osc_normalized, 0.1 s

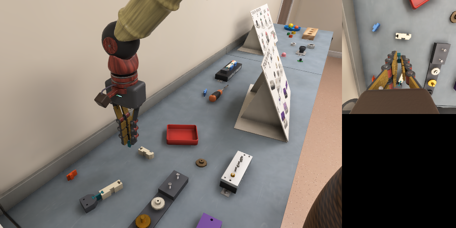R 685 -130 109, 1 -1 -100, -97 24 -1, 9. Camera 456 343 537, 19 -81 -56, -97 -24 2

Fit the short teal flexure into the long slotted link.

[0.000, 0.142, -0.034, 0.001, 0.000, -0.152, 0.99]
